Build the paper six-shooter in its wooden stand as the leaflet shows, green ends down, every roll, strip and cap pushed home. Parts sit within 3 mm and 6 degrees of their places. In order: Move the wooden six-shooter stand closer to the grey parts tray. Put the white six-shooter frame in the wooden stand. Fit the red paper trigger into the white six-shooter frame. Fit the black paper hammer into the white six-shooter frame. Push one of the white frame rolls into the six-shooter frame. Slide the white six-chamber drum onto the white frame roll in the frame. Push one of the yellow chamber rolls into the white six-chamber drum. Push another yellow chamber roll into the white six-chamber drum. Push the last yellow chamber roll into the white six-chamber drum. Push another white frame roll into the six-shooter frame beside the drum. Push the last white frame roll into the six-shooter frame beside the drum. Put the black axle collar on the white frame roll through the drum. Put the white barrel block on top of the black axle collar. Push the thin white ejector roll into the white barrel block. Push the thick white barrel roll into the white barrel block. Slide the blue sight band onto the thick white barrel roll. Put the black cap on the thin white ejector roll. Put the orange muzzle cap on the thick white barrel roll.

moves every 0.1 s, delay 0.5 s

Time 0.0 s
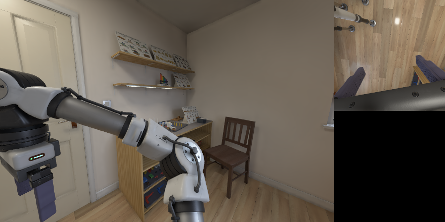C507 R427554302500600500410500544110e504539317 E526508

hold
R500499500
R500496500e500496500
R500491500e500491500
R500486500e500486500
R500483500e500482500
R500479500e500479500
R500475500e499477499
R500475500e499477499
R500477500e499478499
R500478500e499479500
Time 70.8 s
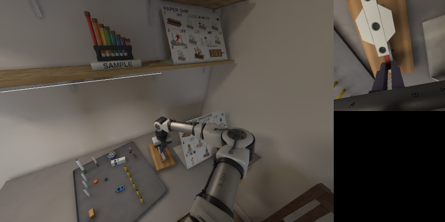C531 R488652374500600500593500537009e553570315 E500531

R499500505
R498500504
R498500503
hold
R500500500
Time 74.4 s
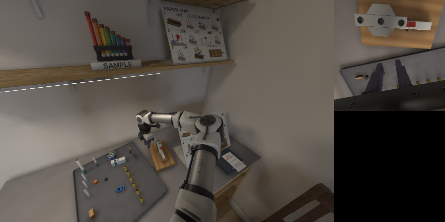C531 R462646380500600500557500418026e533564327 E500531

R475505502500538500500e477500506
R476505502500538500500e478501505
R477506502500538500500e478502505
R480513502500534500500e479506505
R484520502501527500500e482510505
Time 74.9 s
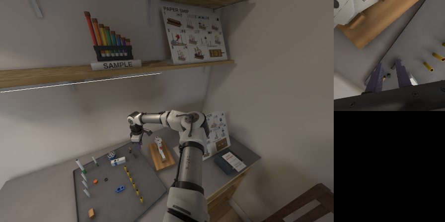C531 R449649382500600500488500401026e521564332 E500531

R490523501501517500500e488513504
R495521500500508500500e494511502
R499512500
R500504500
hold
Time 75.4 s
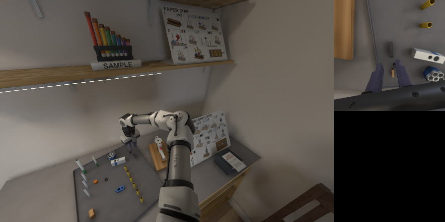C531 R437654383500600500428500430026e509565335 E500531

hold
R500506501
R500513502
R499517502500499501500
R498516502
R499514501
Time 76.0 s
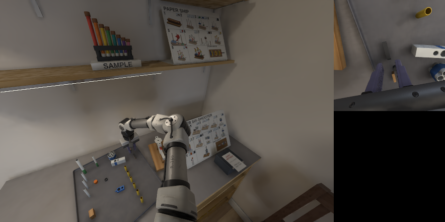C531 R435661383500600500421500439026e505570336 E500531

R499512500e495504501
Re498501500
R500502500
hold
R500500500500500500474
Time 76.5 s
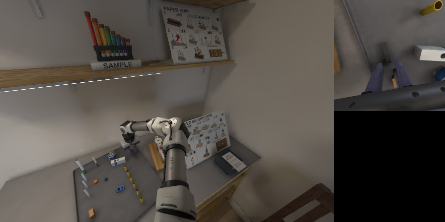C531 R435667384500600500422500438026e504574337 E500531

hold
hold
hold
hold
hold
hold
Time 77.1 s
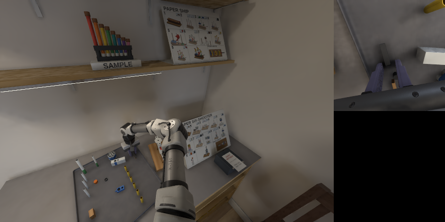C531 R435671384500600500422500438026e503576337 E500531

hold
R501491501
R505482504500501500500
R513483514500503500500
R522489524500506500500e506496499
R529492532500508500500
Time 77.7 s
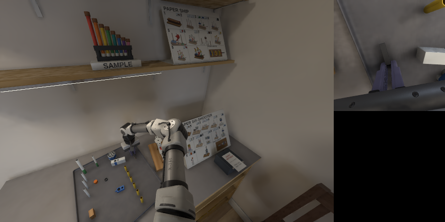C531 R435671384500600500422500438009e503576337 E500531

R533491537500508500500
R536491539500509499500
R536491539501509499500
R536492537501509500500e496507502
R535493536500508500500e490509501
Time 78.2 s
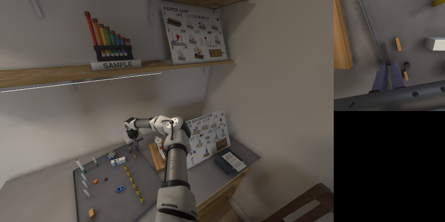C531 R442664391499600500418500443009e506573336 E500531

R529494530500507500500
R523496520501506499500
R516497506501503499500
R510499495
R505500494
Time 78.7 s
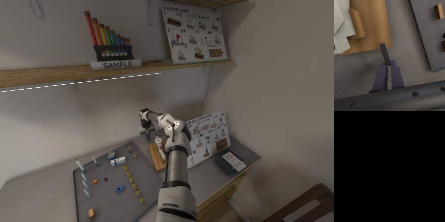C531 R461659412500600500409500458009e507577336 E500531

hold
hold
hold
R503500494499501500500
R506500488499502500500
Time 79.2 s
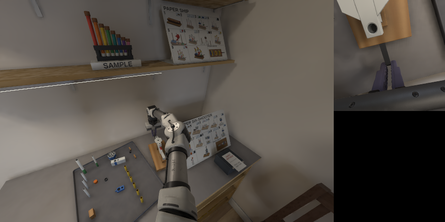C531 R471657417500600500407500464009e507579337 E500531

R506499486
R504499487500501501500
R502500493e508492498
R501500498e500494500
Re498499501
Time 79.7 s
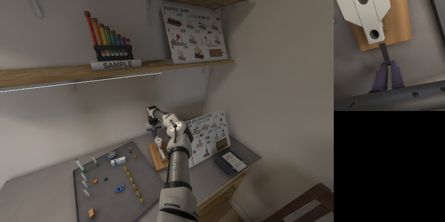C531 R472657415500600500407500464009e509578336 E500531

hold
hold
R501500498
R501500497
R501500497
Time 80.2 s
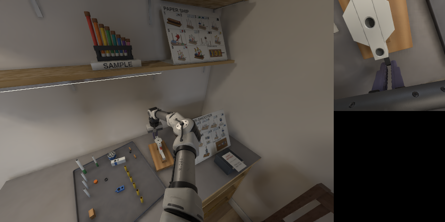C531 R473657411500600500406500466009e516574335 E500531

R501500496
R502500495
R500501500
hold
hold
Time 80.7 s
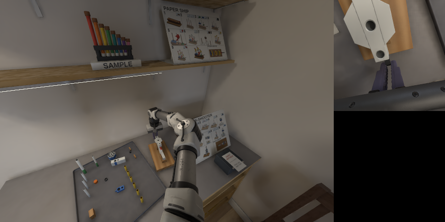C531 R474657410500600500406499466009e516574334 E500531

hold
hold
hold
R500500501
R501500502
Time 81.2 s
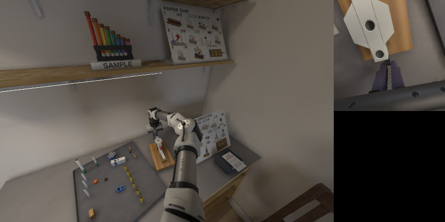C531 R474657410500600500406499466009e517574334 E500531

hold
hold
hold
R499500500
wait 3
R500500499
R501500496
R502500495
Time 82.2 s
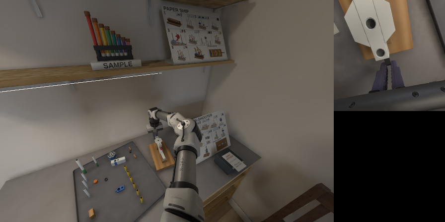C531 R474657410500600500406499466009e517574334 E500531

R502500494
R500501500
hold
hold
hold
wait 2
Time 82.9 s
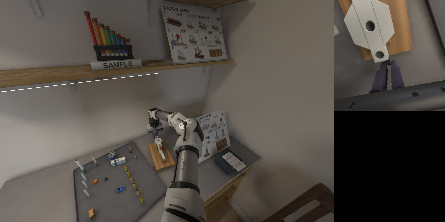C531 R474657409499600501406499466009e519573334 E500531

hold
R500499501
R501499500
R501500497
R502500495
R500500500
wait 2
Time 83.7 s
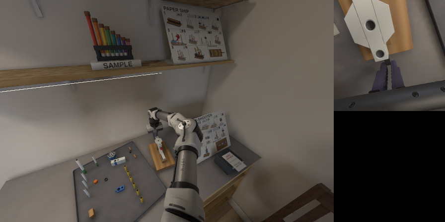C531 R474657410500600500406499466009e517574334 E500531

hold
hold
hold
R497501506
R495501512
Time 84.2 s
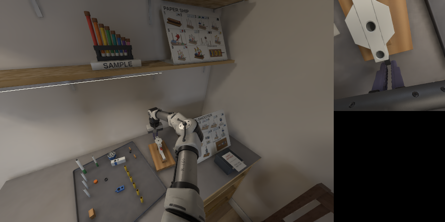C531 R474657409500600500406499466009e518574334 E500531

R494502515
R494502515
R496501509
hold
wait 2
R503500495504500501500
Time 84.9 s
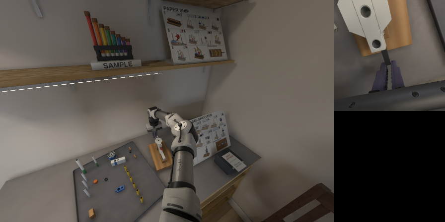C531 R473657413499600499406499466009e513577336 E500531

R506499489507500502500
R506498487506500502500
R504499489503500501500e517489495
R502501494e507493497
hold
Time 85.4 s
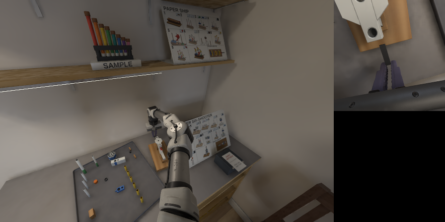C531 R472658416500600500406499466009e509579336 E500531

hold
hold
hold
R499500499
hold
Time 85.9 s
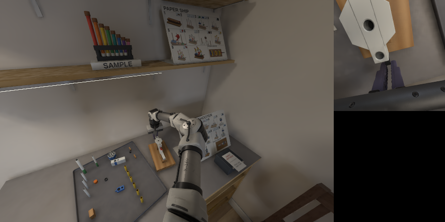C531 R474657411498600508406501466009e522572333 E500531

R500500499
R501500499
R501500498
R501500498
R501500499
hold
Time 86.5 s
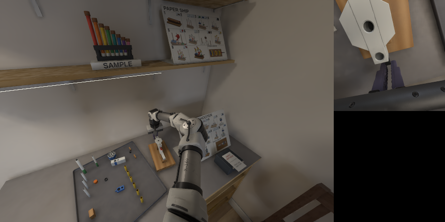C531 R474657410498600508406501466009e521572333 E500531

R501500499
hold
R500500500
hold
hold
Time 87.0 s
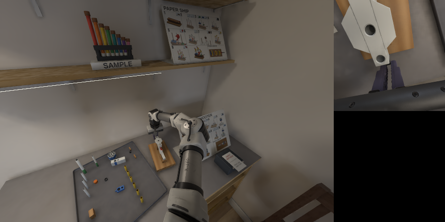C531 R474657410498600508406501466009e522572333 E500531

hold
hold
hold
R500501501
R500502501
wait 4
R500499499
R500499498
R501500498
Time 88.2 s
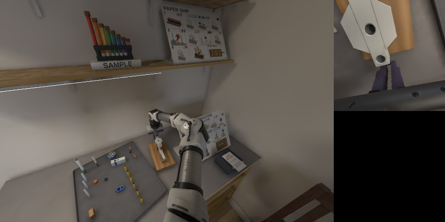C531 R474658410498600508406501466009e522572333 E500531

R501500498
R500500500
hold
hold
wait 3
R500501502
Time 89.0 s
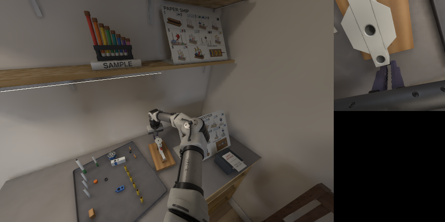C531 R474657410498600508406501466009e523572332 E500531

R499501504
hold
hold
R500500499
R500500498
R501500498
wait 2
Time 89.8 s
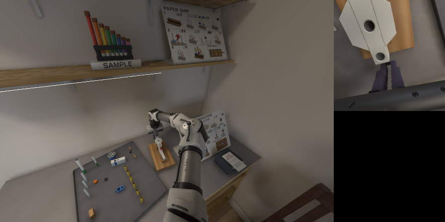C531 R474658411498600508406500466009e521573333 E500531

hold
hold
hold
R500500499
hold
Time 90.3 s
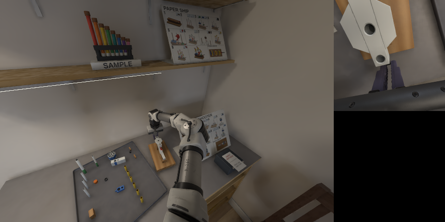C531 R474658410498600508406501466009e522572333 E500531

R501500499
R501501499
R501501498
R500500500
hold
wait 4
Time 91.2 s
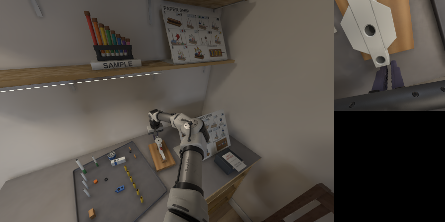C531 R474658410498600508406500466009e523572332 E500531

hold
R500500499
hold
R500500499
R500500499
hold
R501500499
R501500498
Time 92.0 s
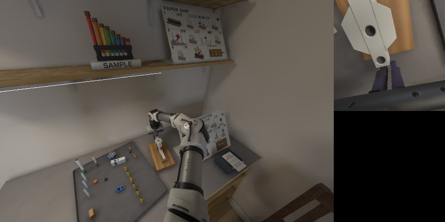C531 R474658409498600508406501466009e523572333 E500531

R502500497
R502500496
R501500496
R501500495
R502501495
R502501496
R502501496
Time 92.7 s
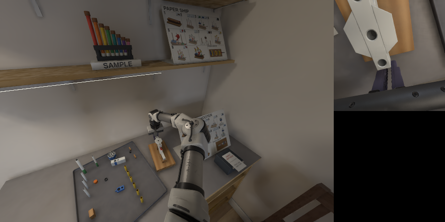C531 R475658408498600508406501466009e524572332 E500531

R500500501
R499500503
hold
hold
hold
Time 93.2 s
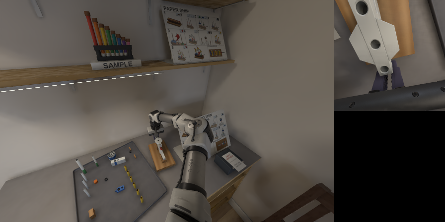C531 R476658406498600508406501466009e526571331 E500531

hold
R500501499
hold
R501501498
R501500498
R501501498
